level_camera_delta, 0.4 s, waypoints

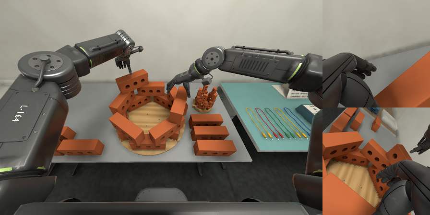R 79 338 379, -1 100 0, -95 -1 31, 81, tips 13 -11 103, 18 89 104, 3 90 105, -10 90 102, -23 86 87. L -207 339 595, 0 100 0, 59 0 -81, 81, tips 13 11 103, 18 -88 105, 3 -89 106, -11 -90 102, -23 -88 86. Base. Head 0 49. Camera 660, 0 76 66, 100 0 0

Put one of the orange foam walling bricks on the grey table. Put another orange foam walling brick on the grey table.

R496500498500500500500t500500500m500500500r500499500l500502499 L496500500500500500500t500500500i500499500m500500500l500500500 B508477500
